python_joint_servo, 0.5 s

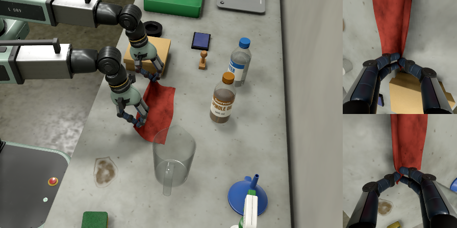R joints -11 93 113 -4 -76 12, 647 -76 60, 31 -1 -95, 95 -2 31, 0, tips 0 -7 143, 12 7 145, -12 6 145. L joints -4 93 113 -1 -75 2, 656 135 59, 31 -1 -95, -95 3 -31, 0, tips 0 6 143, 12 -8 145, -12 -8 146. Torso joints 653. Camera 824 -842 991, -6 66 -75, 99 16 6
right.servo_j([-0.183, 1.627, 0.113, -0.069, -1.324, 0.211])
right.gripper.move(0.000)
right.move_thumb(0.000, -0.007, 0.143)
right.move_index(0.012, 0.007, 0.145)
right.move_middle(-0.012, 0.006, 0.145)
left.servo_j([-0.063, 1.625, 0.113, -0.012, -1.313, 0.037])
left.gripper.move(0.000)
left.move_thumb(0.000, 0.006, 0.143)
left.move_index(0.012, -0.008, 0.145)
left.move_middle(-0.012, -0.008, 0.146)
torso.move(0.653)

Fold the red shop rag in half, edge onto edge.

right.servo_j([-0.192, 1.616, 0.091, -0.070, -1.317, 0.220])
right.move_thumb(0.000, -0.002, 0.141)
right.move_index(0.012, 0.003, 0.143)
right.move_middle(-0.012, 0.002, 0.143)
left.servo_j([-0.064, 1.614, 0.091, -0.013, -1.306, 0.038])
left.gripper.move(0.001)
left.move_thumb(0.000, 0.001, 0.141)
left.move_index(0.012, -0.004, 0.143)
left.move_middle(-0.012, -0.002, 0.143)
